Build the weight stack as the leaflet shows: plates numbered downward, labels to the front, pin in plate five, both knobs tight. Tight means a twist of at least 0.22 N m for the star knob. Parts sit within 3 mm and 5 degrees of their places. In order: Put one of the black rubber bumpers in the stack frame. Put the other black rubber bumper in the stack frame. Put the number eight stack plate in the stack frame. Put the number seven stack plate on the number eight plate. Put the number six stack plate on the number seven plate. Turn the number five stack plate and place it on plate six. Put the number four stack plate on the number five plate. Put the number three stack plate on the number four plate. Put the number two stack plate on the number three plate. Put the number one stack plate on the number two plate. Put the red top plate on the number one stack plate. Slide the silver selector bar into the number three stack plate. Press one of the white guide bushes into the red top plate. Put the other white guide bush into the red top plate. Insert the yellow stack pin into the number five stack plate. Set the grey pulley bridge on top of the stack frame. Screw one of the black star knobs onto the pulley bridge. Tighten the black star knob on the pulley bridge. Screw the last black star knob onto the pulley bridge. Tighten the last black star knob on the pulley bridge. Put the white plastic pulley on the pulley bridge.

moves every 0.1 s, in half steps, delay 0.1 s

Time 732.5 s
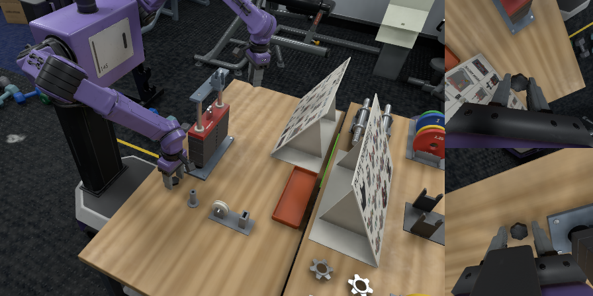C544 R471719436499600501554500584050e414605416 L537662512500600500460500592032e474579558

L484430496501458502500
L484434496500460500500
L481438495500460500500
L477442492500460500500
L472448491500458500500
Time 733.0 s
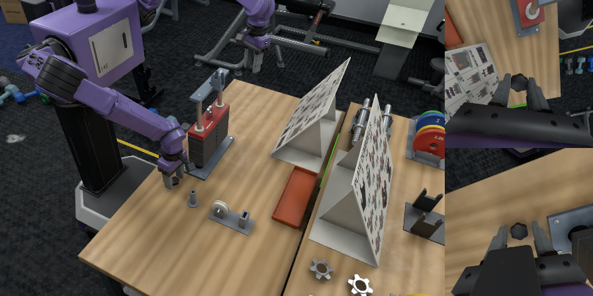C544 R470719436499600501554500584050e414605416 L533645510500600500431500572032e465573556

L465460488501458502500
L460470486501458502500
L459474484500458500500
L456476484500460500500
L456476484500460500500
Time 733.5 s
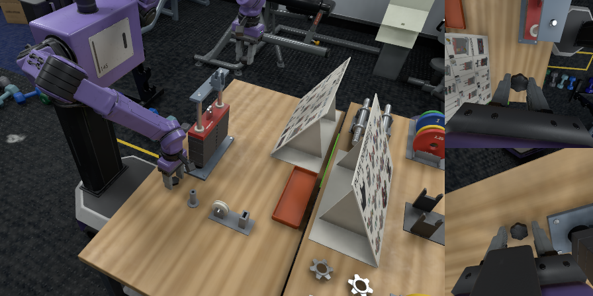C544 R471719436499600501554500584050e414605416 L525638507500600500411500546032e456568553

L456476484500460500500
L457478481501460502500e467490494
L457480481501464502500e473490501
L456486479500470500500e480490509
L458492478500478500500
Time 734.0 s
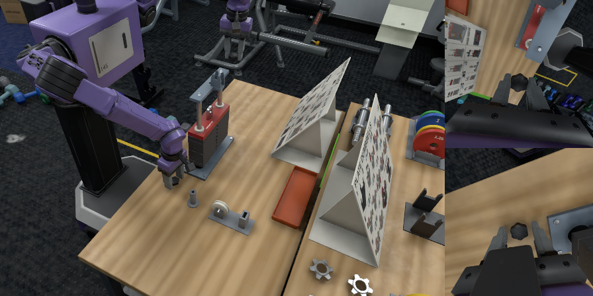C544 R471719436499600501554500584050e414605416 L515634502500600501402500519032e449566552

L461498476
L466502476e488496500
L473504481
L483502487e503496510
L492502493498498501500
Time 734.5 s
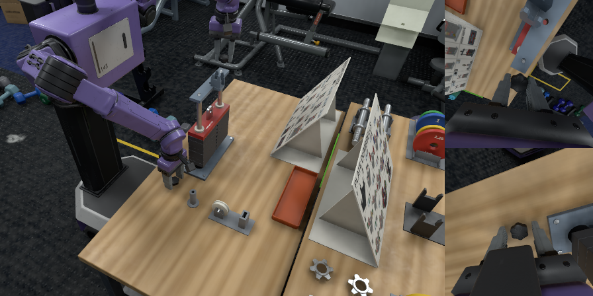C544 R470719436499600501554500584050e414605416 L508634498500600501401500514032e446565553

L496500498
hold
hold
L499500489
L498500476
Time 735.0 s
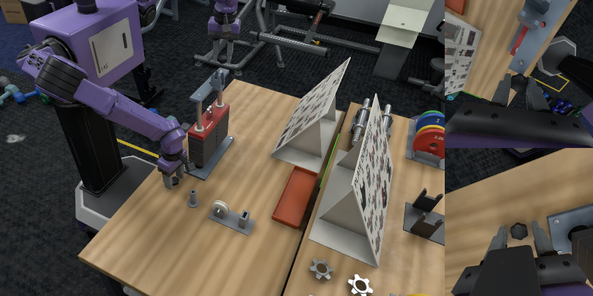C544 R470719436499600501554500584050e414605416 L507634497500600500401500513032e447565554

L496502468
L497504467
L496508472
L497510479
L498508488
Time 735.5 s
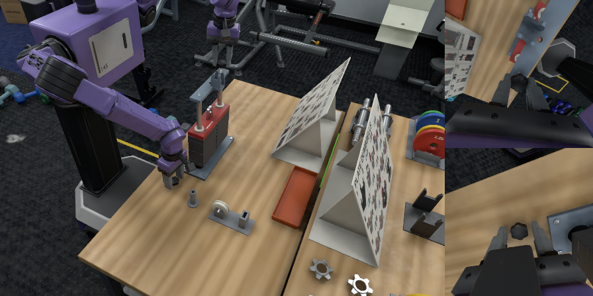C544 R470719436499600501554500584050e414605416 L507635491500600500401500513032e448567550

hold
hold
L500500500
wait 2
L500504500
L500508500
L500510500
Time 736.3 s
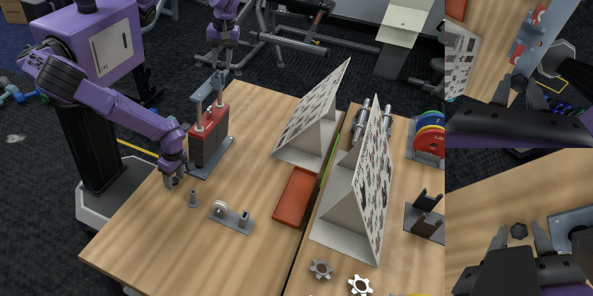C544 R470719436499600501554500584050e414605416 L507636490500600500401500513032e448568548

L500508500
hold
L498504501
hold
hold
hold
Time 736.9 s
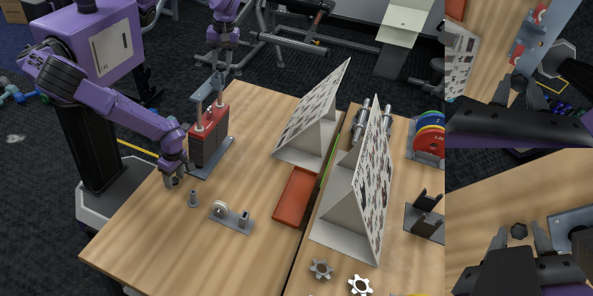C544 R470719436499600501554500584050e414605416 L507637490500600500401500513032e448568548

L500504500
L500506500500504500500
L500506500500520500500
L500506500500542500500
L500506500500570500500
L500506500500594500500
L500506500500608500500
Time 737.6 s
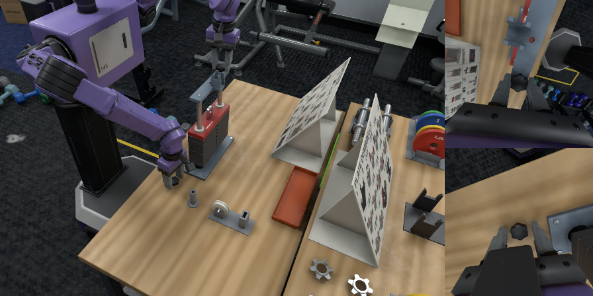C544 R470719436499600501554500584050e414605416 L507637490500600500409500541032e450567550

L500506500500614500500e539502533
L500506500500614500500
L500506500500614500500
L498506501500614500500
L498504501500614500500e544514533
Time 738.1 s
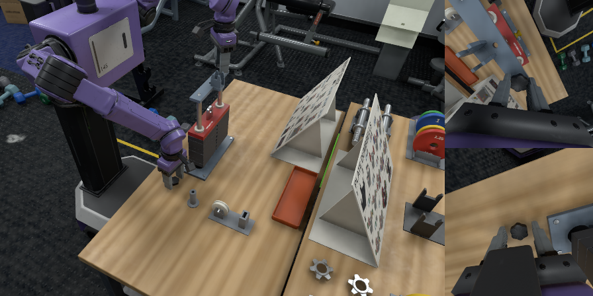C544 R470719436499600501554500584050e414605416 L507637491501600500480500598032e459568558

L498504501501614502500
L498504501501614502500
L498504501501614502500
L498504501501614502500
L499504503501614502500e544526525
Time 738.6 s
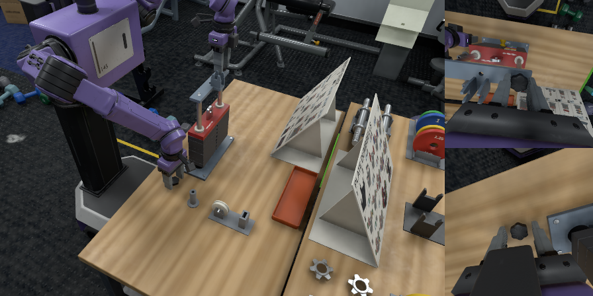C544 R470719436499600501554500584050e414605416 L507637491500600500555500584032e467571563

L499504503501614502500
L499504503500614500500
L499504503500612500500
L499504503500596500500e534528515
L499504503500574500500
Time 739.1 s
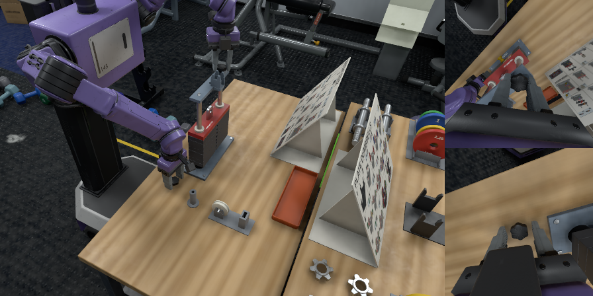C544 R470719436499600501554500584050e414605416 L508637491500600500600500506032e477578568

L499504503500544500500
hold
hold
hold
L501504502500522500500
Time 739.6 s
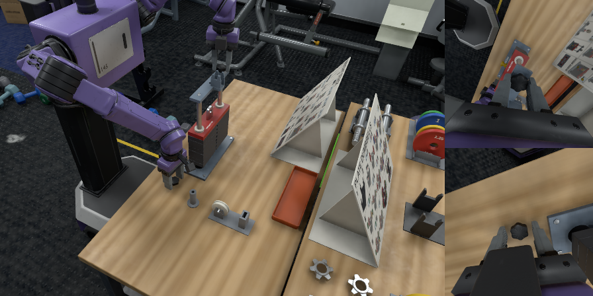C544 R470719436499600501554500584050e414605416 L508637491500600499599500487032e478580569

L501504502500548500500
L499504503500582500500
L499504503502606499500e534536511
L501504502500620500500
L501504502500626500500
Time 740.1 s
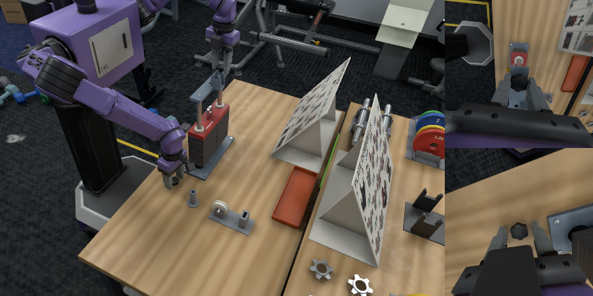C544 R470719436499600501554500584050e414605416 L508637490500600500580500440032e482583570

L501504502500628500500
L501504502500628500500e531546505
L501504502500628500500
L501504502500628500500
L501504502500628500500e525548500
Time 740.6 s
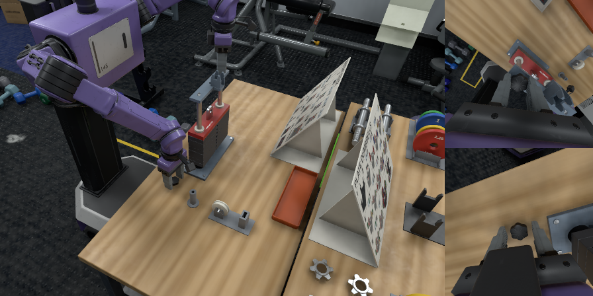C544 R470719436499600501554500584050e414605416 L508637490500600500485500401032e490594572

L501504502500628500500
L501504502500628500500
L500504500500630500500e521550493
L500504500500630500500
L500504500500626500500
